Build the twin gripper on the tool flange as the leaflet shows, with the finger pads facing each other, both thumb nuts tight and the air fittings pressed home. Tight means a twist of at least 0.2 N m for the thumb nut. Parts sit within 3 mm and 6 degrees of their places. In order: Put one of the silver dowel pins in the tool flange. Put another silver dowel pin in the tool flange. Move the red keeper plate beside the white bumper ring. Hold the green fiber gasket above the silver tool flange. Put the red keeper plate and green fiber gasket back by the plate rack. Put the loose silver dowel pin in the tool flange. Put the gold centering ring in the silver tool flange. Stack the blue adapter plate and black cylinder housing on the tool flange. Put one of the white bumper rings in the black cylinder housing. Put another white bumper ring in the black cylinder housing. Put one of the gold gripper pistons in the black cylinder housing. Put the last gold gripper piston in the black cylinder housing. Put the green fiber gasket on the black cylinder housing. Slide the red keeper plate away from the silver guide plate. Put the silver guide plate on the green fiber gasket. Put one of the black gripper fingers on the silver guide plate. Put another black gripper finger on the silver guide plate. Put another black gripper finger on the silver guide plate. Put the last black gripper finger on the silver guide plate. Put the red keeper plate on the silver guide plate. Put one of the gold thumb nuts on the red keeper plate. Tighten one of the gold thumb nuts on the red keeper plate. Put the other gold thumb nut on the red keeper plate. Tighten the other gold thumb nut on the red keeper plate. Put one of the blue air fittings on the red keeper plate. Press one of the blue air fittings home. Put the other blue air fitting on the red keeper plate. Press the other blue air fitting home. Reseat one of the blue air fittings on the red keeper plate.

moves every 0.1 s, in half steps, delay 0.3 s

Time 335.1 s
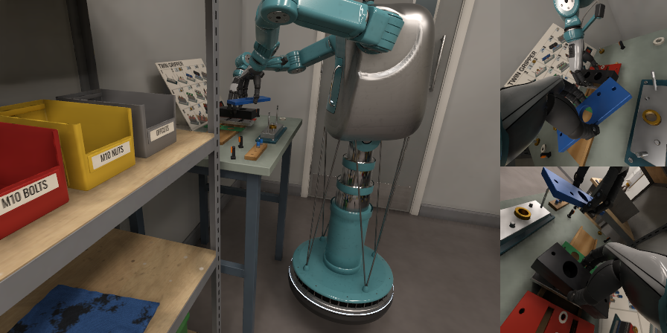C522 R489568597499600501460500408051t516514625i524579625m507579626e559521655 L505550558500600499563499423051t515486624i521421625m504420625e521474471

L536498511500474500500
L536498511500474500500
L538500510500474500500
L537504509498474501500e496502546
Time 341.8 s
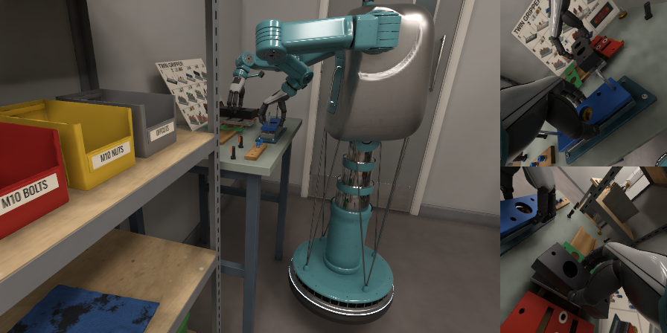C522 R489568597499600501460500408050t516514625i524579625m506579626e559521655 L528574564502600497596498472051t515487624i521421625m505421625e518498499

L500504500
L501504502
L503504501
hold
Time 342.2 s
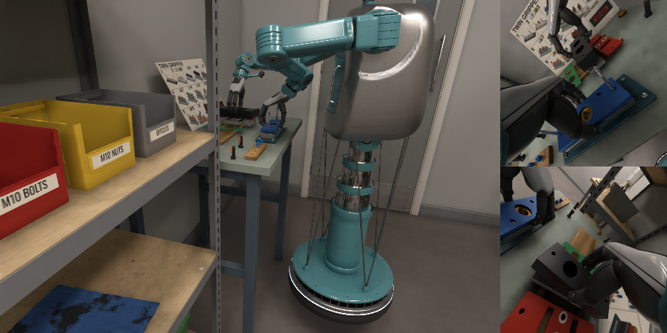C522 R489568597499600501460500408050t516514625i524579625m506579626e559521655 L528576564502600497596497472051t515487624i521421625m505421625e519501498

hold
L502500499t502485498i499509499m500506499
Rt500521497 Lt501495500i500503500m500502500
Lt500501500i500499500m500499500
Lt500501500i500499500m500499500
Lt500502500i500498500m500498500
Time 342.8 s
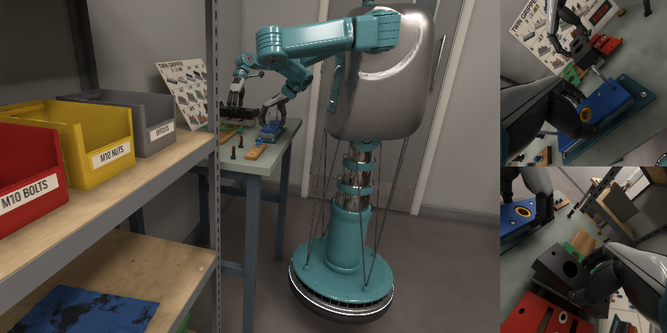C522 R489568597499600501460500408050t516514625i524579625m506579626e559521655 L528577564502600497596498472051t515487624i521421625m505421625e519501498

Lt500502500i500498500m500498500
Lt500506500i500494500m500494500
L500500500t500507500i500492500m500492500
Li500494500m500494500
hold
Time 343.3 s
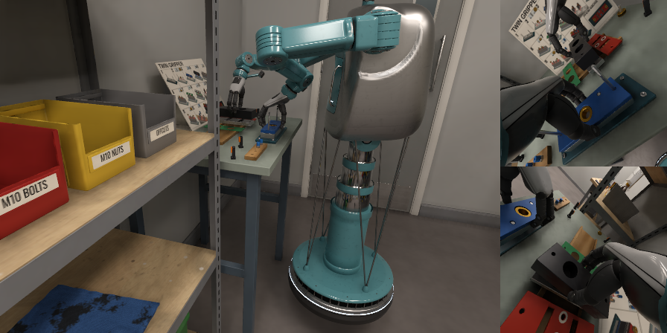C522 R489568597499600501460500408051t515514625i524579625m506579626e559521655 L528577564502600497596498472057t515490624i521418625m504418625e519501498

Lt500501500
hold
hold
L500492500
L502484499
